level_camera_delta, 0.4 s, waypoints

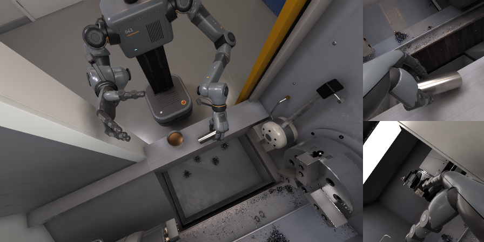R -168 383 162, 94 -17 -30, -32 -13 -94, 96, tips 17 -13 122, 29 106 124, 6 107 125, -18 107 121. L 83 812 211, -20 95 -22, -34 15 93, 31, tips 17 -22 123, 26 -69 124, 6 -70 125, -13 -42 57. Camera 865, -9 94 33, 100 9 0

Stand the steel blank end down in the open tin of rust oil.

R500500501500500500500 L476476495496517453485t503471491i499515496m500515494r500501500
